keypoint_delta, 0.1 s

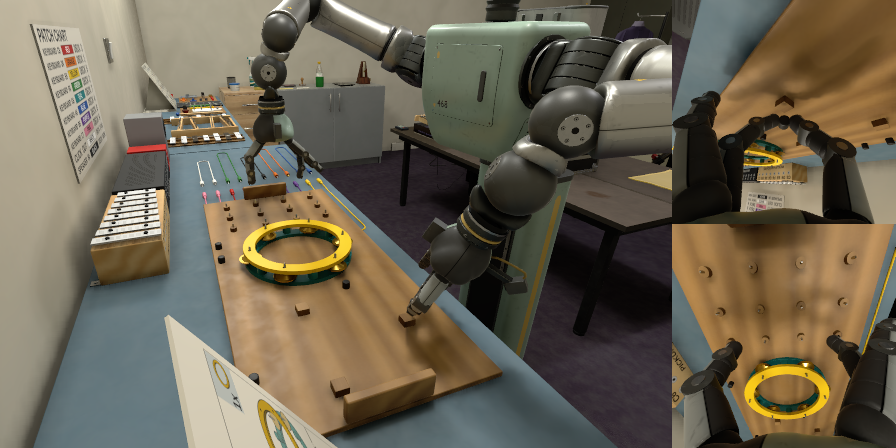R -145 301 903, 0 100 0, 94 0 35, 100, tips 0 -60 145, 23 100 131, 0 58 147, -23 103 129. L 125 362 484, -38 90 23, -48 2 -88, 9, tips 0 14 144, 23 -78 145, 0 -12 146, -23 -89 140. Base. Camera 1239, 0 43 90, 100 0 0

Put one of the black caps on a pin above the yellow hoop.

R500500500496500499504500502t500500500i500503497m500500500r500500500 L492486500517506509511507492t500494498i500500500m500509496r500500500 B500500500
